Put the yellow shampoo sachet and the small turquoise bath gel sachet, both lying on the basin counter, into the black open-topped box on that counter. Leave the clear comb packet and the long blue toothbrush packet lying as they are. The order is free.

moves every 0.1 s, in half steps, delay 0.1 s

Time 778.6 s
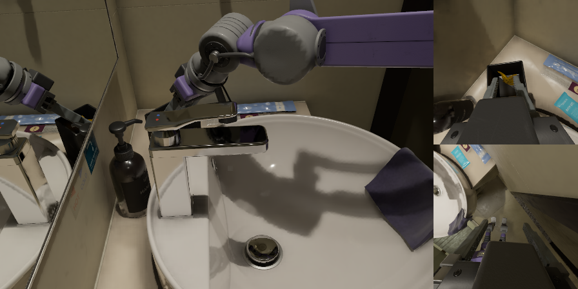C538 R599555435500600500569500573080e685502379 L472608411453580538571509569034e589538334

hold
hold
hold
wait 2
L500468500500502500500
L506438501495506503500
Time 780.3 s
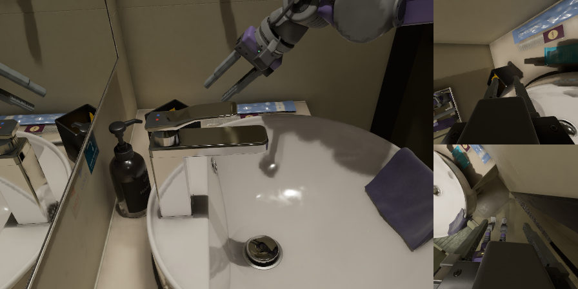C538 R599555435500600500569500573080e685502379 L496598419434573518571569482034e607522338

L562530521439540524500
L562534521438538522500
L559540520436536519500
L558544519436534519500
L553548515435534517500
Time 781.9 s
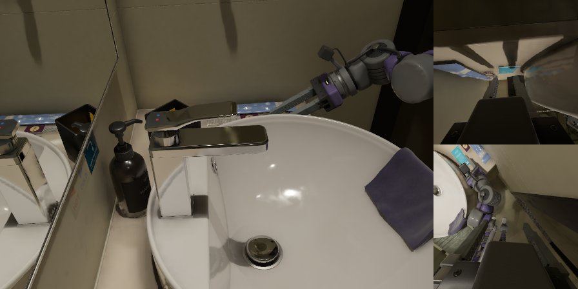C538 R599555435500600500569500573080e685502379 L525622427414550495506500400034e616533356

L489518495500494500500
L487520495500494500500
L487518495500494500500
L492516496500494500500
L497514499500496500500
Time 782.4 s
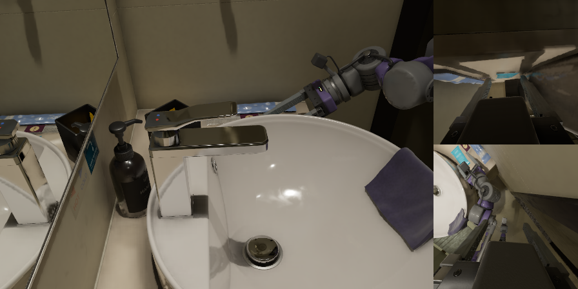C538 R599555435500600500569500573080e685502379 L522626426414550490511500401066e614537358

L500508500500498500500
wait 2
L500502500499500498460
L500500500499500498460
L500500500500500500460
hold
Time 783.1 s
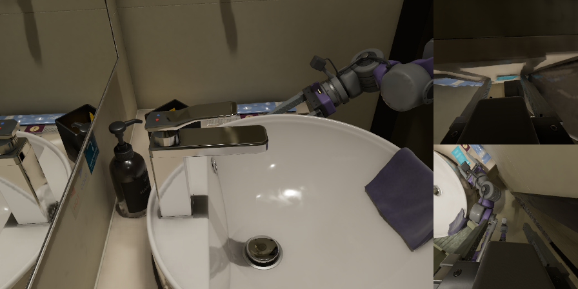C538 R599555435500600500569500573080e685502379 L522627426414550489512500401066e614539359

L500500500500500500460
L500500500500500500490
L500500500500500500490
L500500500500500500494
L500500500500500500490
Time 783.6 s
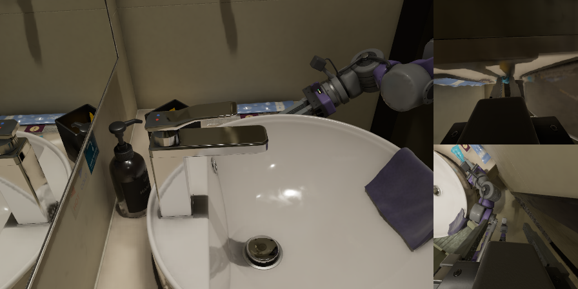C538 R599555435500600500569500573080e685502379 L522627426414550489513500401022e614539359

L500500500500500500490
L500500500500500500495
hold
L497484499509496499492
L496460498524494496495
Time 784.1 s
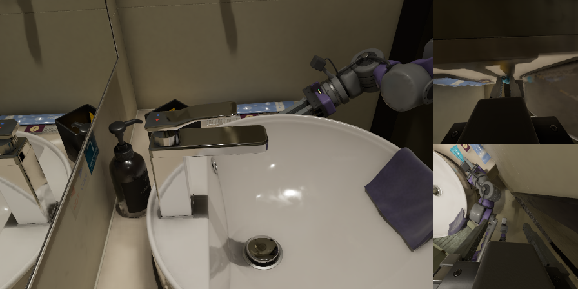C538 R599555435500600500569500573080e685502379 L522627426414550489513500401015e614539359

L489436495540488492500
L481416493555482489500
L472412490563476486500
L463418488565472485500
L456430489564470484500
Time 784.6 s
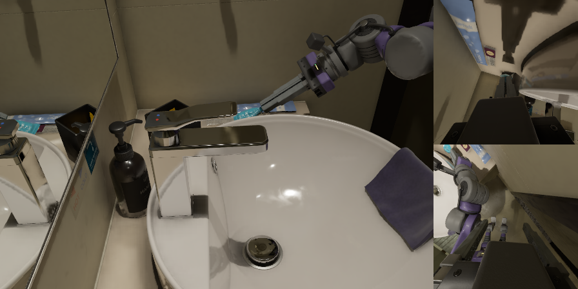C538 R599555435500600500569500573080e685502379 L518610425419559500528537411002e615524348

L451438487563468482500
L448446487561464480500
L445452486559462477500
L442456486558462475500
L442460486558460475500
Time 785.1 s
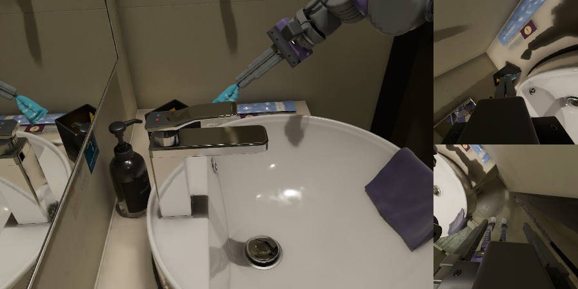C538 R599555435500600500569500573080e685502379 L505593421429570513560568459002e613518338

L444464485555460475500
L444466485553460472500
L443472483552458470500
L443478480551456468500
L442486479550456467500
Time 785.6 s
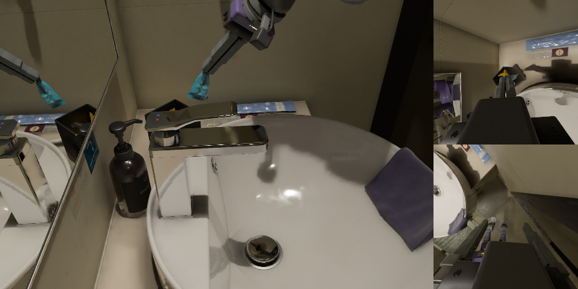C538 R599555435500600500569500573080e685502379 L489583417441577525581555521002e605521335

L442496474550454467500
L447504475542460469500
L458508477531468474500
L476508485520480484500
L489504495508492494500
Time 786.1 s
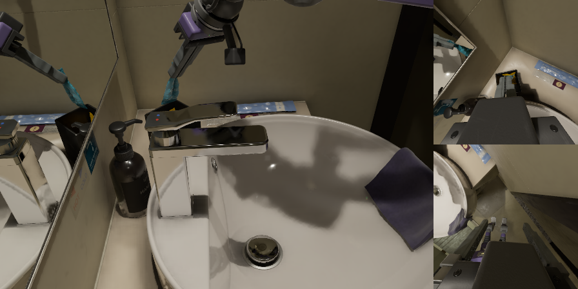C538 R599555435500600500569500573080e685502379 L475583410453580537574513566002e593531333

hold
hold
hold
hold
hold
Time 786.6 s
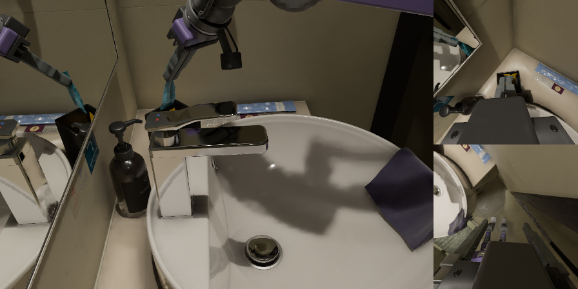C538 R599555435500600500569500573080e685502379 L474583410453580538572509569002e592532332

hold
hold
hold
hold
hold
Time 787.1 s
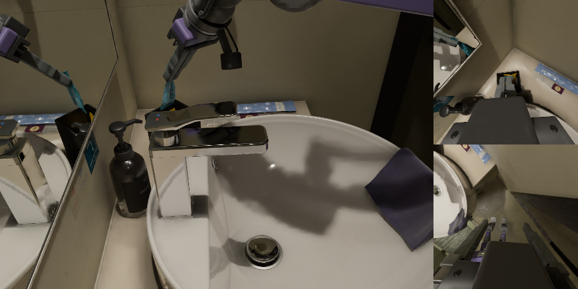C538 R599555435500600500569500573080e685502379 L474583410453580538572509569002e592532332

hold
hold
hold
hold
hold
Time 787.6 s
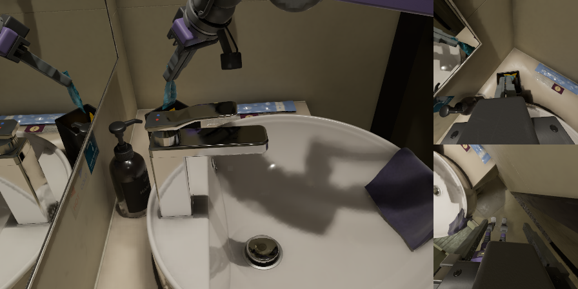C538 R599555435500600500569500573080e685502379 L474583410453580538572509569002e592532332

hold
hold
hold
hold
hold
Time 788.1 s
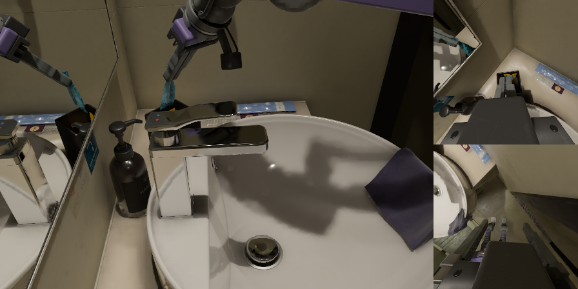C538 R599555435500600500569500573080e685502379 L474583410453580538572509569002e592532332

hold
hold
hold
hold
hold
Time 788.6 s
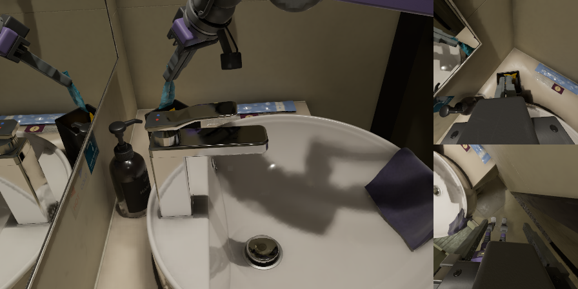C538 R599555435500600500569500573080e685502379 L474583410453580538572509569002e592532332

hold
hold
hold
hold
hold
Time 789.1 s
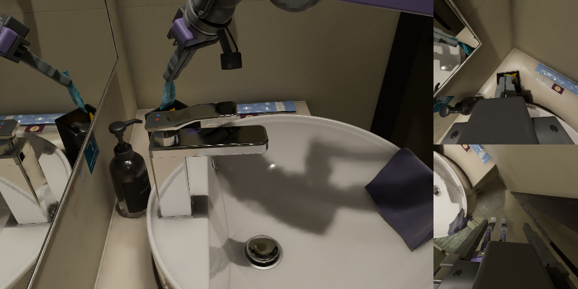C538 R599555435500600500569500573080e685502379 L474583410453580538572509569002e592532332

hold
hold
hold
hold
hold
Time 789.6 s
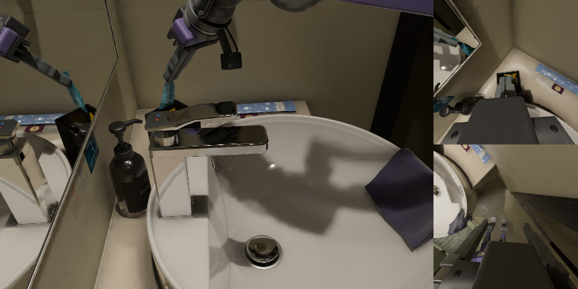C538 R599555435500600500569500573080e685502379 L474583410453580538572509569002e592532332

hold
hold
hold
hold
hold
hold
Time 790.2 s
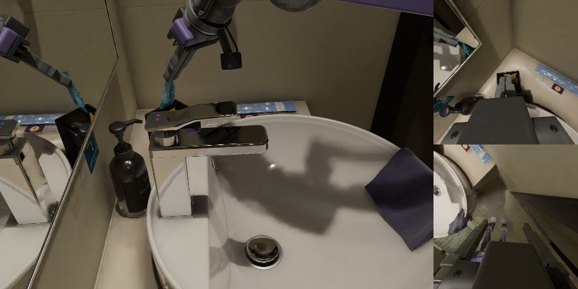C538 R599555435500600500569500573080e685502379 L474583410453580538572509569002e592532332

hold
hold
hold
hold
hold
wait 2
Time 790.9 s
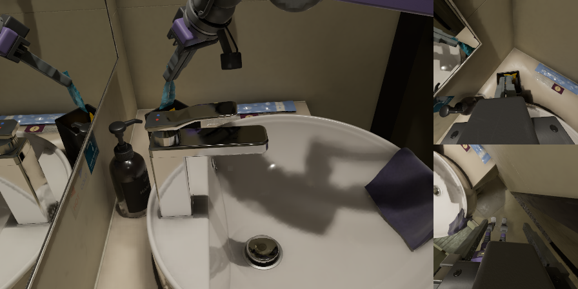C538 R599555435500600500569500573080e685502379 L474583410453580538572509569002e592532332

hold
L493526504503500498500
L487554509506502494500
L488578508
L497588502
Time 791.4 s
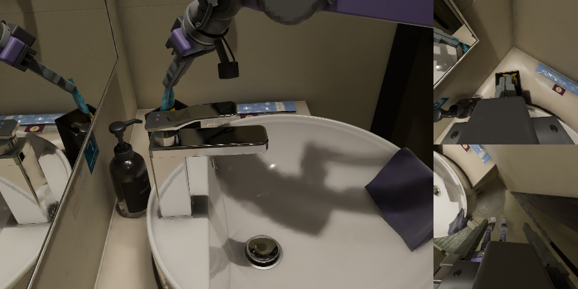C538 R599555435500600500569500573080e685502379 L472589411455580540572506569002e590535333

L503582501
L503566501
L500540500
hold
hold
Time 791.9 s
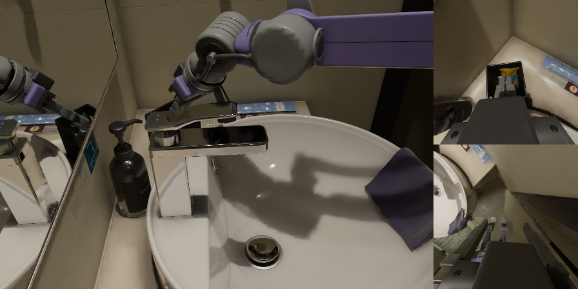C538 R599555435500600500569500573080e685502379 L472608411456580540572505569002e588539334

hold
hold
L500500500500500500532
hold
hold
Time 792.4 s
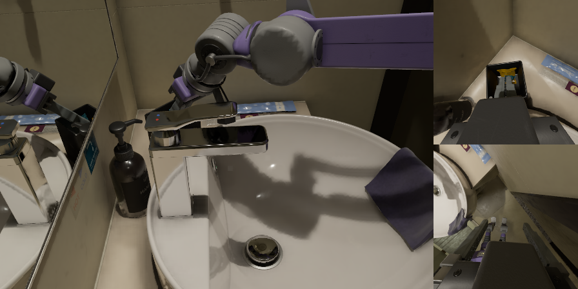C538 R599555435500600500569500573080e685502379 L472608411456580540572505569002e588539334

hold
hold
hold
hold
hold
